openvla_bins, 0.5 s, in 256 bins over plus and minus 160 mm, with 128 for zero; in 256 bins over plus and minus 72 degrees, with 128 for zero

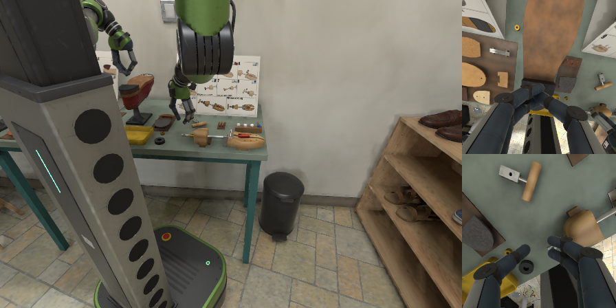R -199 -147 895, -2 83 56, 84 31 -44, 27, tips 0 -22 145, 12 22 146, -12 21 147. L -440 -348 928, -2 83 56, 100 0 3, 0, tips 0 0 142, 12 0 145, -12 -2 145. Base. Camera 1265, 2 -83 -56

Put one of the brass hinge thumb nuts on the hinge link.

71 140 143 127 143 137 54 128 128 128 128 128 128 128 128 128 128 128 128 128 128 128 1 128 128 128 128 128 128 128 128 128 128 128 128
